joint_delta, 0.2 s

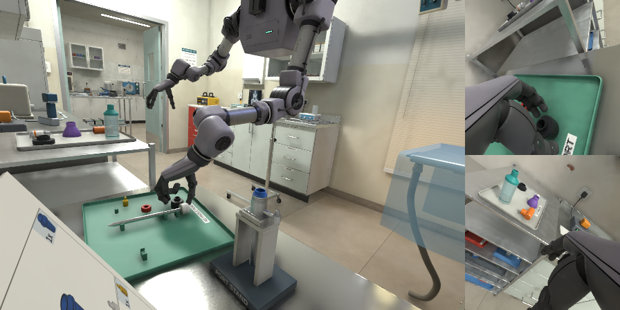R joints -41 61 132 14 -48 51, 344 -388 240, 0 0 -100, 100 0 0, 96, tips 15 -12 123, 26 105 124, 5 106 125, -16 106 122, -40 102 103. L joints 10 1 74 29 -58 -50, 500 204 28, -1 0 -100, -76 65 0, 47, tips 15 -16 125, 23 -78 125, 5 -78 126, -11 -40 66, -27 -38 59. Torso joints 626. Base. Camera 735 779 327, -57 -78 -26, -82 57 7

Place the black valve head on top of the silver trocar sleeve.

R499501500500501501500 L504500483503513492499t500500500i500500500m500500500r500500500l500500500 B500500500
